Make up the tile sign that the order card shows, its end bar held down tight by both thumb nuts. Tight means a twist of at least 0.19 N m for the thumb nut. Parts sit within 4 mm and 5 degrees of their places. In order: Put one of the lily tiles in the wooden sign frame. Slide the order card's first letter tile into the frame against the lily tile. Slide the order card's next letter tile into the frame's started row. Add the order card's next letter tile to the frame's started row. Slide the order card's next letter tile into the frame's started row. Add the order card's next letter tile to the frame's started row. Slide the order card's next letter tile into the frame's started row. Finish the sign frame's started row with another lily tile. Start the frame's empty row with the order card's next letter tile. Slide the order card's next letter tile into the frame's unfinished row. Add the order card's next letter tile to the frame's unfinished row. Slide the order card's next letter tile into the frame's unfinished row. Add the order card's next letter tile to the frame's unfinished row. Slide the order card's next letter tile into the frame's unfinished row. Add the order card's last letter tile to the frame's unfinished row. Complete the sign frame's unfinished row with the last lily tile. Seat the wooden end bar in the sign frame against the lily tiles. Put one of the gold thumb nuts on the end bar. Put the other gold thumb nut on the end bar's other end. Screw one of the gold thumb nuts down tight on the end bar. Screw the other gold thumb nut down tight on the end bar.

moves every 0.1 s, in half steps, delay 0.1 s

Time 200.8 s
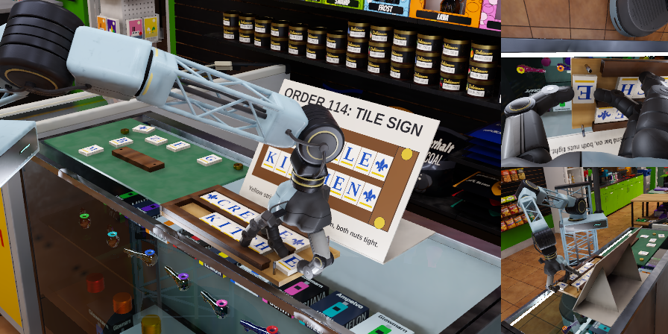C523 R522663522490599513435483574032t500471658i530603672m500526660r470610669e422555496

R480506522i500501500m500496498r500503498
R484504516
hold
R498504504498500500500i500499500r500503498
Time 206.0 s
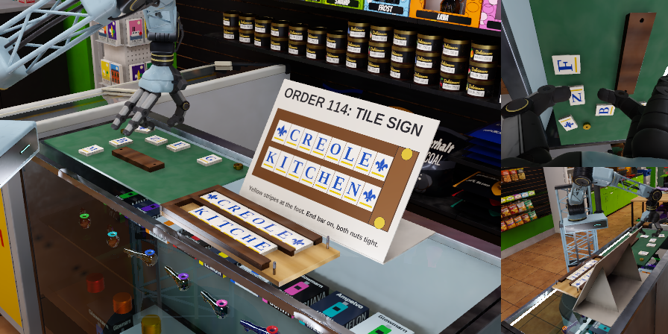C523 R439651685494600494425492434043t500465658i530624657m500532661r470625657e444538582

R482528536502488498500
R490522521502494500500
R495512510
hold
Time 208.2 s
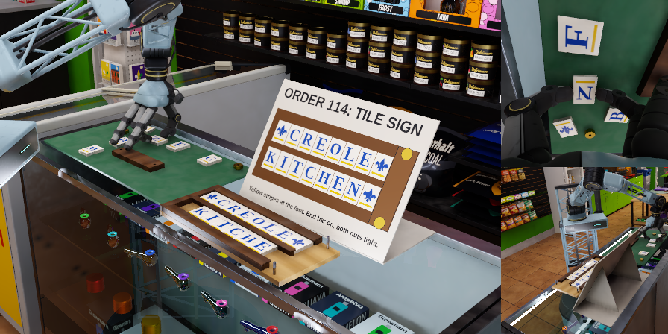C523 R435664694496600495433493426034t500470658i530624657m500528661r470625657e447546593

Rt500499499m500497498r500499501
Rt500500499i500496503m500496498r500493506
Ri500494505m500497498
Rt500503499i500494505m500496499r500492506
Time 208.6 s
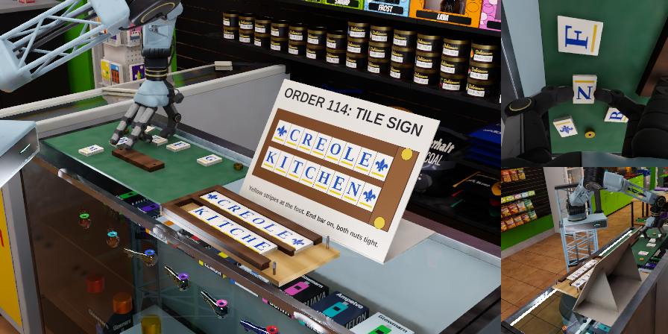C523 R435664694496600495433493426032t500470658i530623658m500526660r470623658e447546593

Ri500492506r500492506
Rr500492506
Ri500493505r500493505
R500502500i500493505r500495503
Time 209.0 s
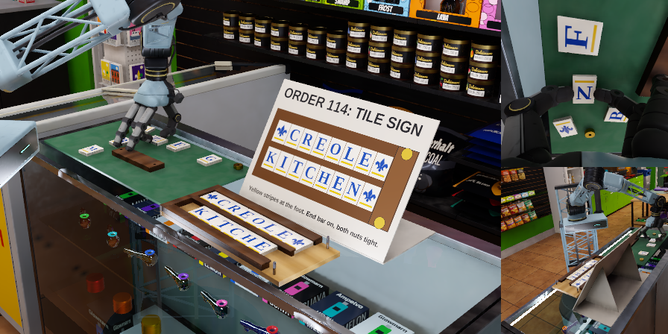C523 R434664694496600494433493427032t500470658i530618663m500526661r470613666e447546593

R500500500502502500500i500492505m500495498
R500488500t500503499i500492506m500494498r500495503e501498490
R500472498t500504498i500492505m500494497r500493504e498490486
R505458490i500492505r500492504
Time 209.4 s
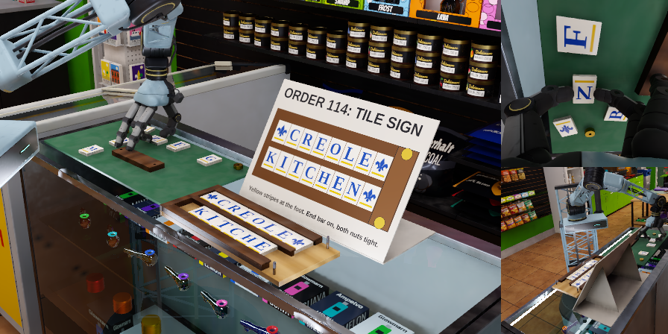C523 R434663694495600495432493427032t500470658i530612667m500525661r470607670e447545592

R511452477500504500500i500492505r500494503
R521454456500510500500i500492505m500493497r500496502
R531458439500516500500i500492505r500497502
R543466416500522500500e485468414
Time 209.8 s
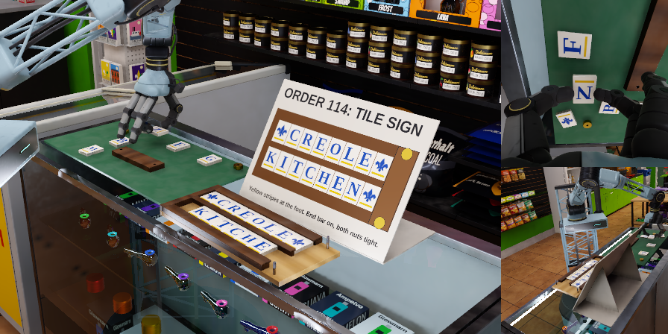C523 R437654688495600495429493430032t500471658i530602673m500526661r470599674e444538582

R551474401500528502500e484472402
R558484388500532502500e481476393
R561488380498534500500e475474395
R562496376498534500500
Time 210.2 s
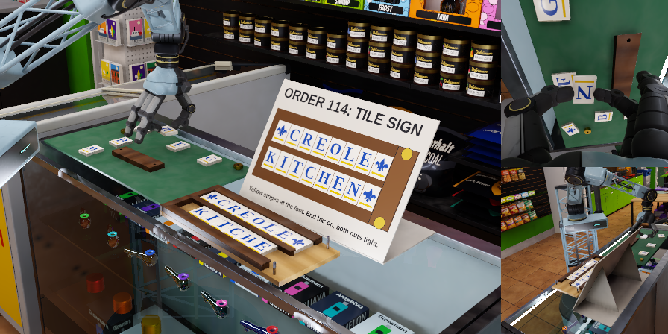C523 R446649671494600497418493443032t500471658i530599675m500526661r470598675e442534567

R562498376498534502500
R563500378500534502500
R561500378500536500500e463488410
R561500378498536500500e463492414
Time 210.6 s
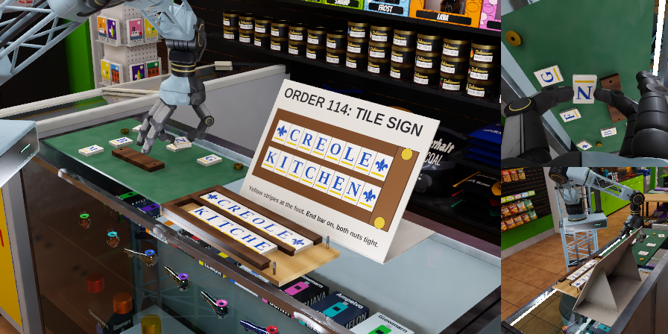C523 R459648646493600498407493464032t500471658i530598675m500526661r470598675e435530546

R561500378498534500500
R563500378498534500500
R563500378500534500500
R561500378500534500500e465502434
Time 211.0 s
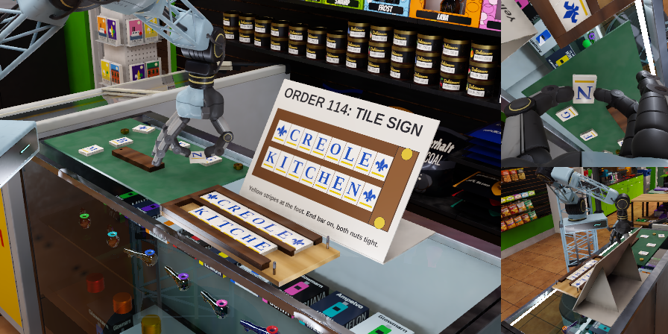C523 R471648621493600499401493488032t500471658i530598675m500526661r470598675e427528530

R561500378498534500500e468506438
R562500376498536500500
R563500378498536500500
R563500378500534500500
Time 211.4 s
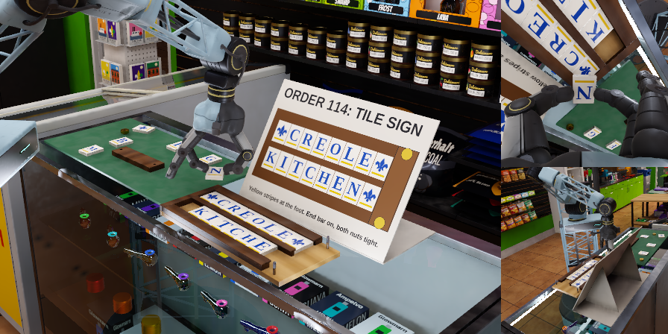C523 R484649596492600501401492513032t500471658i530598675m500526661r470598675e420529517

R563500378500534500500
R563498378500534500500e482516460
R561498378498534500500t500504499i500500499e486520462
R561500378498534500500e490524465
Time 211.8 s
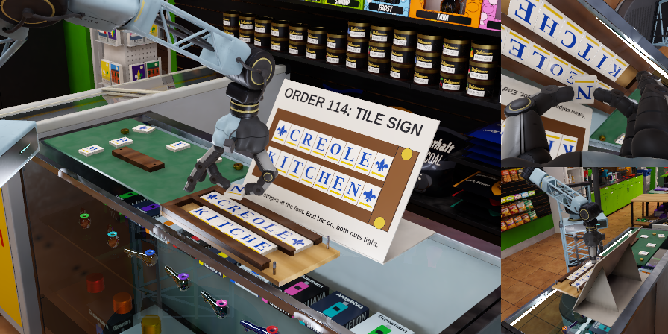C523 R496648571492600504407491536032t500471658i530598675m500526661r470598675e416531508

R563502378498536500500i500499500e495524471
R561500380498534500500e499524476
R561502384498532498500e502528478
R554506393498530498500
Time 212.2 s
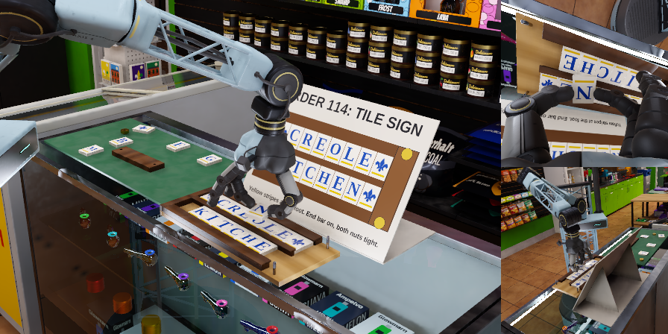C523 R509648546492600506419491558031t500471658i530598675m500525661r470598675e414537501

R549514405498528498500
R538524428498522500500
R530530445498516500500
R518530466498510498500
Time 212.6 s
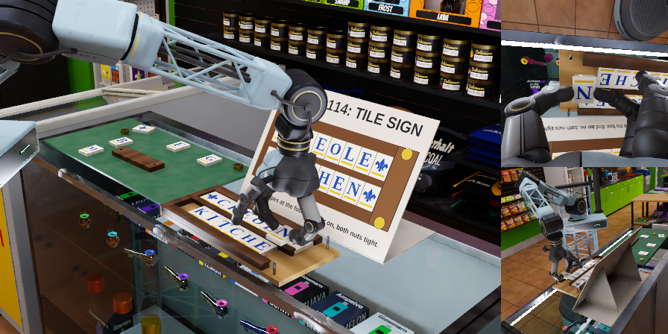C523 R519651527494600507431491572031t500471658i530597675m500525661r470598675e416543498

R510522479498506498500
hold
R502504500
hold
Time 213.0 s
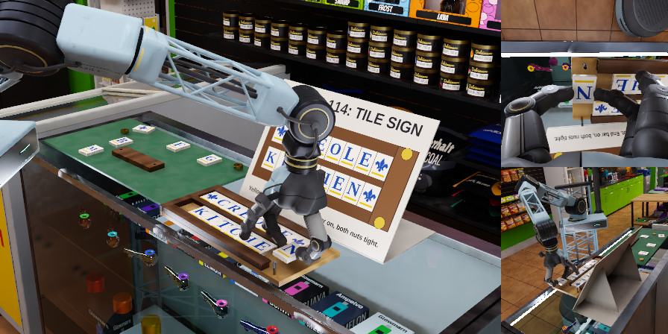C523 R521656521494600507435491576031t500470658i530597675m500525661r470598675e418547497

hold
hold
hold
hold
R502520498506500505500i500501500m500494497
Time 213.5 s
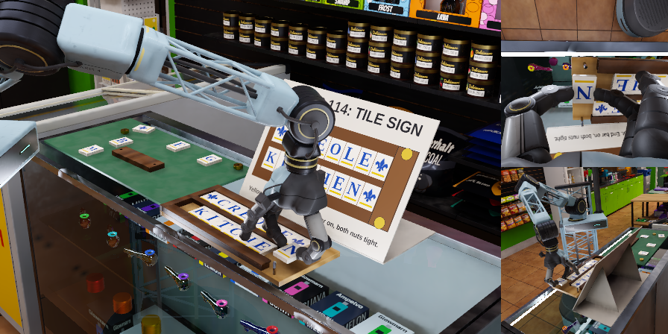C523 R521656521494600506435492576031t500470658i530597675m500525661r470598675e418547497

R504538498511500509500t500503499i500502499m500495498r500502499
R504546498511500509500i500503498r500503498
R500532500i500504498r500505497
R496516504i500504498r500504498
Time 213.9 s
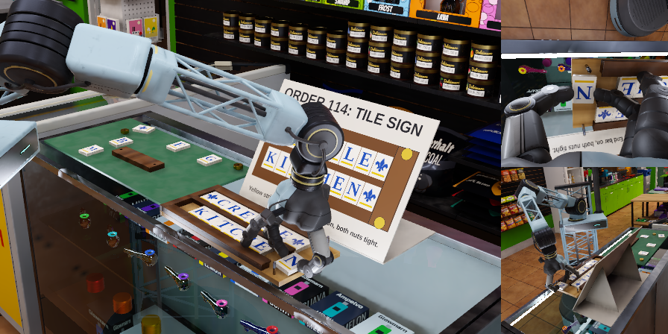C523 R522662521489599513436484575031t500470658i530600673m500525661r470601673e421554496

R491512509i500504498r500503498e493500493
R484510516r500502499
R480506520i500502499r500502499
R486504517
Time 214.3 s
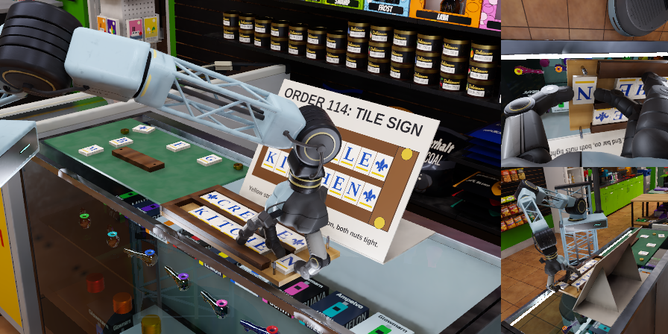C523 R520663523489599513436483575032t500470658i530606671m500526661r470606670e421555495

hold
hold
R495502506t500502499i500500499m500496498r500500501
R493500509500500500500t500501500i500499500m500499500r500499500
